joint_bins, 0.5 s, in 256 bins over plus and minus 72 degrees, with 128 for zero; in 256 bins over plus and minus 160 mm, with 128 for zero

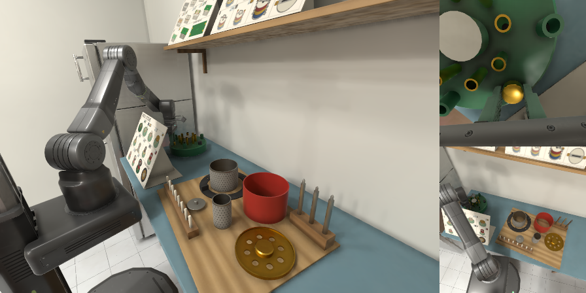R joints -38 58 68 0 54 85, 575 314 77, 0 0 -100, -74 -68 0, 31. Torso joints 500. Base. Camera -14 -732 520, 63 67 -39, 72 -70 -4

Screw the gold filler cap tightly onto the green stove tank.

128 128 128 127 128 209 44 128 128 128 128
